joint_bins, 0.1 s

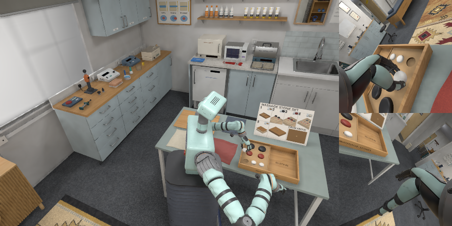R joints 44 74 -43 127 75 -75 66, 454 -214 188, 0 0 -100, 94 35 0, 81, tips 13 -10 103, 18 89 104, 3 90 105. L joints 7 40 -6 124 82 -94 12, 394 248 91, 0 1 -100, -69 72 1, 26, tips 13 -19 104, 19 -57 106, 4 -58 105. Torso joints 291. Base. Camera -28 -966 1296, -11 81 -57, 99 9 -6

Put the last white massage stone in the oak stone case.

128 128 128 128 128 128 128 255 128 128 128 128 128 128 128 128 128 136 124 118 125 130 126 124 36 128 128 128 128 128 128 128 128 128 128 128 128 128
